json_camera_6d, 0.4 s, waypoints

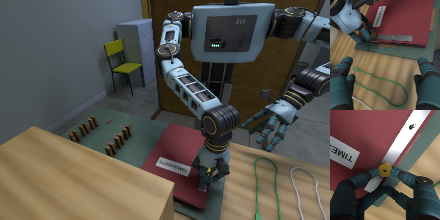R 143 206 503, 5 82 57, 99 -12 10, 17, tips 18 -17 129, 19 16 130, -19 5 127, -19 -5 127. L 300 83 520, -61 75 26, 14 -23 96, 112, tips 18 66 131, 19 -66 131, -19 -67 131, -19 66 131. Base. Camera 519, -5 -82 -57
{"right": {"position": [0.143, 0.206, 0.503], "rotation": [-0.149, -0.559, 0.816, 0.988, -0.123, 0.096], "gripper": 0.017, "thumb": [0.018, -0.017, 0.129], "index": [0.019, 0.016, 0.130], "middle": [-0.019, 0.005, 0.127], "ring": [-0.019, -0.005, 0.127]}, "left": {"position": [0.300, 0.083, 0.520], "rotation": [-0.780, -0.625, -0.036, 0.137, -0.228, 0.964], "gripper": 0.112, "thumb": [0.018, 0.066, 0.131], "index": [0.019, -0.066, 0.131], "middle": [-0.019, -0.067, 0.131], "ring": [-0.019, 0.066, 0.131]}, "base": [0.000, 0.000, 0.000]}

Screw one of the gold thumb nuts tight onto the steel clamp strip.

{"right": {"position": [0.125, 0.203, 0.509], "rotation": [0.665, -0.449, 0.597, 0.746, 0.354, -0.564], "gripper": 0.002, "thumb": [0.018, 0.001, 0.122], "index": [0.018, -0.011, 0.115], "middle": [-0.019, -0.014, 0.115], "ring": [-0.019, 0.014, 0.115]}, "left": {"position": [0.299, 0.083, 0.521], "rotation": [-0.781, -0.624, -0.034, 0.138, -0.226, 0.964], "gripper": 0.112, "thumb": [0.018, 0.066, 0.131], "index": [0.019, -0.066, 0.131], "middle": [-0.019, -0.067, 0.131], "ring": [-0.019, 0.066, 0.131]}, "base": [0.000, 0.000, 0.000]}
